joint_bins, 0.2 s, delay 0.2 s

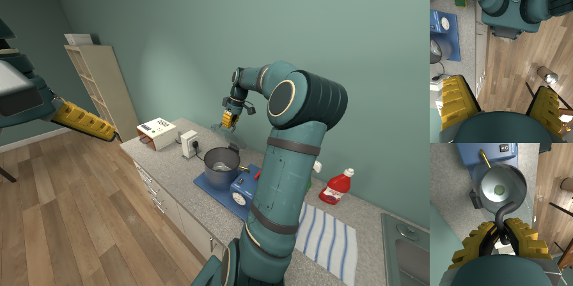R joints 57 6 17 83 -4 79 -41, 389 -543 357, 14 16 -98, 0 99 16, 11. L joints -58 12 -5 79 -11 105 53, 320 -36 545, 0 0 -100, 0 100 0, 87. Torso joints 174. Camera 67 -65 676, 52 -61 -60, -76 -65 0

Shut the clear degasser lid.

123 123 130 141 118 119 138 23 128 128 128 128 128 128 128 254 128
